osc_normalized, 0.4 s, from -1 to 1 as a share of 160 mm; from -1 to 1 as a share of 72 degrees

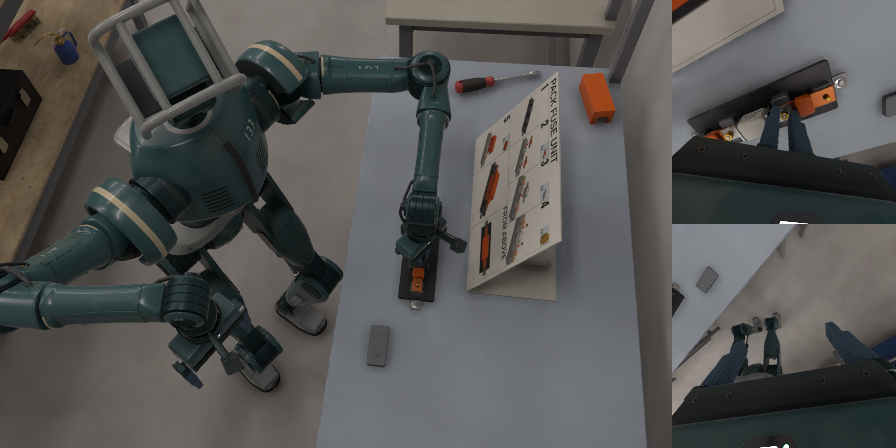R 373 -297 333, 0 0 -100, 0 -100 0, 110. L 460 164 52, 0 0 -100, -11 -99 0, 13. Base. Camera 829 -428 1392, -37 35 -86, 78 62 -8

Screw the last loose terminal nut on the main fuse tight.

[0.000, 0.000, 0.000, 0.000, 0.000, 0.000, -1.00, 0.000, 0.000, 0.000, 0.000, 0.000, 0.000, 0.56, 0.000, 0.000, 0.000]
